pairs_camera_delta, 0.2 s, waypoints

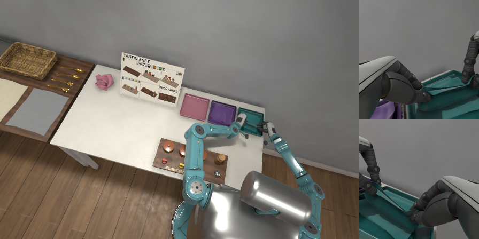R 550 45 1372, -44 -10 89, 26 -96 2, 0, tips 15 40 125, 22 51 126, 4 48 125. L 450 8 1367, 48 14 86, -26 97 -1, 0, tips 18 -39 126, 19 -52 126, 7 -46 126. Base. Camera 2051, 10 -45 -89

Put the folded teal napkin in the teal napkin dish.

R: position x=-4 y=+5 z=+2 rotation rx=-0.1 ry=+0.7 rz=+1.3 thumb thumb_x=+3 thumb_y=+27 thumb_z=-11 index index_x=-2 index_y=-18 index_z=-8 middle middle_x=+1 middle_y=-9 middle_z=-5 | L: position x=-4 y=+3 z=+4 rotation rx=-0.4 ry=+0.3 rz=+1.5 thumb thumb_x=+0 thumb_y=-30 thumb_z=-12 index index_x=+0 index_y=+18 index_z=-8 middle middle_x=-2 middle_y=+8 middle_z=-5 | base forward=+0 left=+0 turn_left=+0.0
